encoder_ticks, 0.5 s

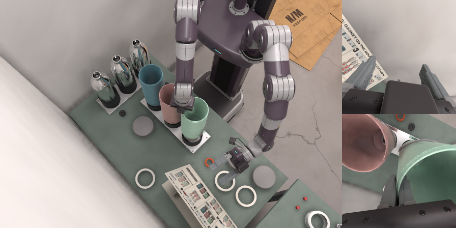R joints -41 51 8 80 -3 41 11, 430 124 387, 2 -2 -100, -53 85 -3, 9. L joints 47 43 49 70 -63 -70 71, 538 431 430, 96 -19 -19, 4 -60 80, 94. Torso joints 846. Base. Camera 755 446 1574, -22 -27 -94, -71 70 -4
1582,2634,2137,2954,2019,2515,2170,9,2586,2534,2605,2842,1332,1254,2854,94,846,0,0,2048

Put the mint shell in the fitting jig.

1582,2646,2142,2949,2023,2504,2167,0,2531,2493,2661,2867,1499,1374,2654,94,846,0,0,2048
